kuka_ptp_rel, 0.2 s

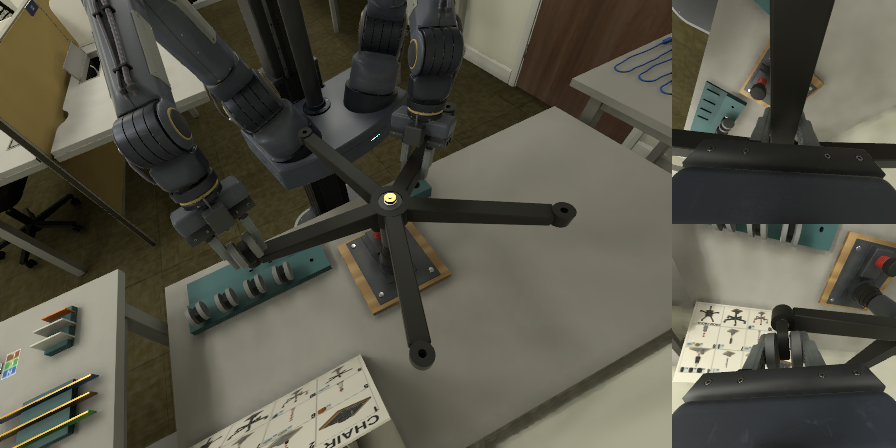R joints 10 2 -15 109 -12 45 -25, 406 -399 1005, 31 1 -95, -5 100 0, 43. L joints -42 35 -15 104 3 40 -42, 423 -27 941, 8 -25 -96, 93 36 -1, 32. Torso joints 494. Base. Camera 756 -364 1426, -56 22 -80, 57 80 -18

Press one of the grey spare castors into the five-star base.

R: PTP_REL {A1 -0.22, A2 -0.26, A3 0.16, A4 -0.26, A5 -0.19, A6 0.57, A7 0.36}
R: GRIP(33.7)
L: GRIP(0.0)
